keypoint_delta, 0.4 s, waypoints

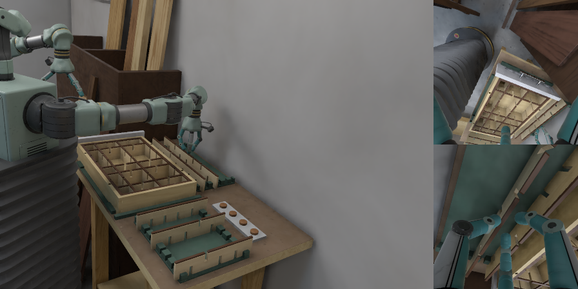R -54 630 1521, -4 100 -3, -83 -5 -56, 28, tips 0 -17 147, 21 12 147, -22 12 146. L -615 451 1578, 0 100 0, 0 0 100, 142, tips 0 109 127, 95 -55 129, -95 -55 129. Base. Camera 715, 4 37 93, 99 -11 0

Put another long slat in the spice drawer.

R500524498503499503495499498t500500499i500500500m500500500 L500500500t500500500i501499499m499499499 B500500500
